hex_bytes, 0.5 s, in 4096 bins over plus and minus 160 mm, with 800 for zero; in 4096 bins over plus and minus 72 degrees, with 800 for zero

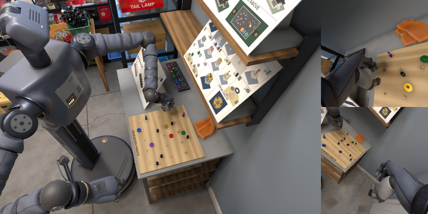R -178 730 164, 0 100 0, 93 0 37, 11, tips 17 28 107, 17 66 108, 6 43 74, -10 40 66, -21 39 60. L 36 990 705, 1 100 1, -75 1 -66, 26, tips 15 -27 124, 24 -67 126, 6 -67 126, -10 -40 66, -21 -39 60. Base. Camera 1082, -1 81 58, 100 1 0

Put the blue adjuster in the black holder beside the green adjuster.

800800800800800800E0F80080080080080080080080080080080080080080080056ED108677F68039C6BD0800800800800800800800800800800800800800800800800800800
